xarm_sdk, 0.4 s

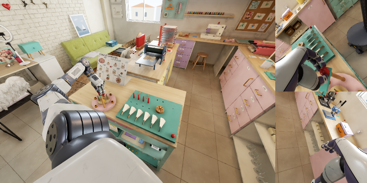R 515 -137 422, 0 0 -100, 96 -29 0, 96, tips 15 -12 123, 21 106 124, 4 106 125, -13 107 122, -28 104 102. L 234 685 204, 0 0 -100, -34 94 0, 16, tips 15 -32 124, 24 -64 125, 5 -61 125, -10 -43 56, -22 -42 51. Head 51 42. Camera 103 65 719, 47 58 -67, 77 -63 0
right.set_servo_cartesian([514.5, -136.8, 422.4, 179.8, -0.1, 72.9])
right.set_gripper_position(850)
right.move_thumb(15.0, -11.9, 123.1)
right.move_index(21.1, 105.6, 124.2)
right.move_middle(4.0, 106.2, 125.3)
right.move_ring(-12.5, 106.7, 121.6)
right.move_little(-28.1, 104.4, 102.2)
left.set_servo_cartesian([234.5, 684.7, 204.5, -179.9, 0.1, -160.0])
left.set_gripper_position(143)
left.move_thumb(15.5, -31.5, 123.7)
left.move_index(24.2, -64.0, 125.1)
left.move_middle(5.3, -61.3, 124.5)
left.move_ring(-10.5, -42.6, 55.7)
left.move_little(-22.1, -41.9, 50.9)
head.move(50.8, 42.0)

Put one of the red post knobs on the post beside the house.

right.set_servo_cartesian([514.1, -136.7, 422.6, 179.8, -0.1, 72.9])
left.set_servo_cartesian([234.1, 684.7, 204.4, -179.8, 0.1, -158.4])
left.set_gripper_position(24)
left.move_thumb(15.5, -30.5, 123.7)
left.move_index(24.2, -63.0, 125.1)
left.move_middle(5.3, -60.3, 124.5)
left.move_ring(-10.7, -42.8, 55.4)
left.move_little(-21.5, -41.0, 51.6)
